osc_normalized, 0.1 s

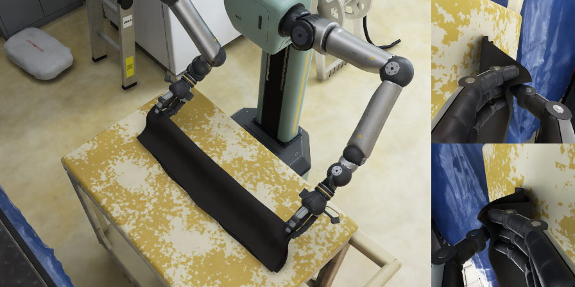R 572 -3 934, 90 1 -44, -44 0 -90, 3, tips 0 -22 144, 23 -9 142, 0 -1 145, -23 -7 143. L 567 647 934, 90 1 -43, 43 1 90, 2, tips 0 17 144, 23 9 142, 0 -3 147, -23 2 145. Camera 1192 1030 2355, -38 -45 -81, -75 67 -1

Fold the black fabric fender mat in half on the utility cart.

[-0.084, -0.005, -0.048, -0.003, 0.093, -0.002, 1.00, 0.000, 0.000, 0.000, 0.000, 0.000, 0.000, 0.000, 0.000, 0.000, 0.000, 0.000, 0.000, -0.084, -0.002, -0.045, -0.010, 0.085, 0.000, 1.00, 0.000, 0.000, 0.000, 0.000, 0.000, 0.000, 0.000, 0.000, 0.000, 0.000, 0.000, 0.000]
